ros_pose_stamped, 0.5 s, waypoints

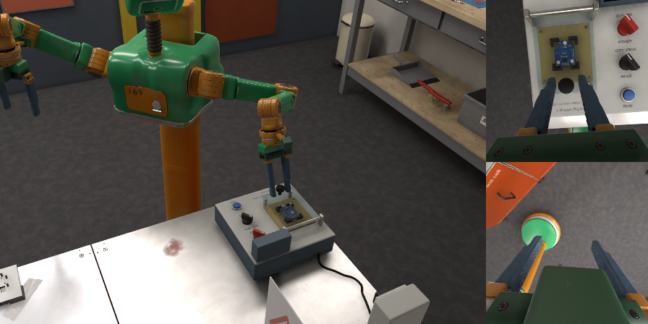R 346 -251 284, 0 0 -100, 0 -100 0, 80. L 236 446 119, 26 27 -93, 71 -70 -1, 36. Camera 1234 626 986, -76 -22 -61, -31 95 4
right_pose: {position: {x: 0.3461, y: -0.2515, z: 0.2839}, orientation: {x: 1.000, y: 0.000, z: -0.001, w: 0.000}}
right_gripper: {position: 0.0800}
left_pose: {position: {x: 0.2356, y: 0.4460, z: 0.1189}, orientation: {x: -0.906, y: -0.378, z: -0.174, w: 0.077}}
left_gripper: {position: 0.0357}

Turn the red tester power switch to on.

right_pose: {position: {x: 0.3460, y: -0.2514, z: 0.2840}, orientation: {x: 1.000, y: 0.000, z: 0.000, w: 0.000}}
left_pose: {position: {x: 0.2390, y: 0.4441, z: 0.1441}, orientation: {x: -0.904, y: -0.387, z: -0.168, w: 0.072}}
